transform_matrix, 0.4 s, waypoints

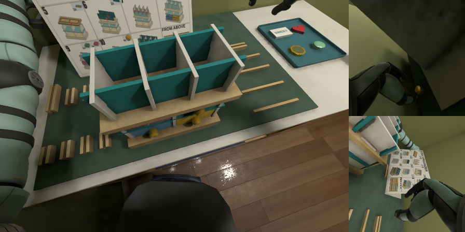R 576 -166 1004, 42 0 -91, 32 94 15, 22, tips 13 15 104, 12 64 105, 5 37 62. L 778 365 848, 31 -3 -95, -47 87 -18, 17, tips 13 -18 104, 13 -60 105, 5 -37 62. Base. Camera 273 3 1124, 41 3 -91, 3 -100 -1
right matrix: -0.849 0.315 0.423 0.576 0.349 0.937 0.001 -0.166 -0.396 0.148 -0.906 1.004; gripper: 0.022; thumb: 0.013 0.015 0.104; index: 0.012 0.064 0.105; middle: 0.005 0.037 0.062
left matrix: -0.829 -0.467 0.307 0.778 -0.498 0.867 -0.028 0.365 -0.253 -0.176 -0.951 0.848; gripper: 0.017; thumb: 0.013 -0.018 0.104; index: 0.013 -0.060 0.105; middle: 0.005 -0.037 0.062
base: 0.000 0.000 0.000

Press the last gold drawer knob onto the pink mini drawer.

right matrix: -0.850 0.315 0.423 0.576 0.348 0.937 0.001 -0.166 -0.396 0.148 -0.906 1.004; index: 0.012 0.063 0.105; middle: 0.005 0.037 0.061
left matrix: -0.829 -0.467 0.307 0.778 -0.498 0.867 -0.028 0.366 -0.253 -0.176 -0.951 0.832; gripper: 0.014; thumb: 0.013 -0.020 0.104; index: 0.013 -0.058 0.105; middle: 0.005 -0.036 0.062
